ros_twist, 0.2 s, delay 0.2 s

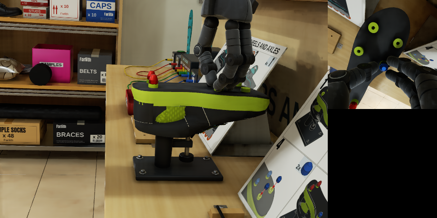R 696 -168 209, 0 0 -100, 47 -88 0, 14, tips 0 -19 177, 15 18 178, -15 17 178. Base. Camera 473 -968 359, 14 96 -26, 99 -13 7

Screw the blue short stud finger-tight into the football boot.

twist: {linear: {x: 0.000, y: 0.000, z: 0.000}, angular: {x: 0.00, y: 0.00, z: 0.00}}
gripper: {position: 0.002}
thumb: {thumb_x: 0.000, thumb_y: -0.014, thumb_z: 0.001}
index: {index_x: 0.000, index_y: -0.019, index_z: 0.000}
middle: {middle_x: 0.000, middle_y: -0.023, middle_z: 0.001}
cmd_vel: {linear: {x: 0.000, y: 0.000}, angular: {z: 0.00}}
